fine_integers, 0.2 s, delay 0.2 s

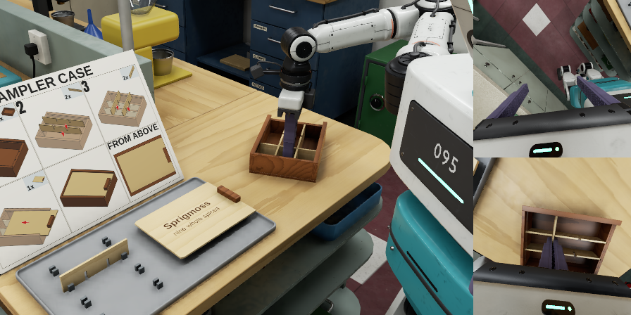R 165 -502 30, 1 0 -100, -47 -88 0, 3. L 248 278 331, 0 0 -100, 0 -100 0, 128. Base. Camera 526 456 638, -20 -83 -53, -97 23 1
16473,-50241,3030,-30467,7591,-160,274,24796,27794,33100,31413,-1,2,12800,0,0,0

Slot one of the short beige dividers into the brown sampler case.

16510,-50252,3032,-30463,7576,-205,1374,24810,27785,33097,31415,-1,0,12800,-6,-1,-3
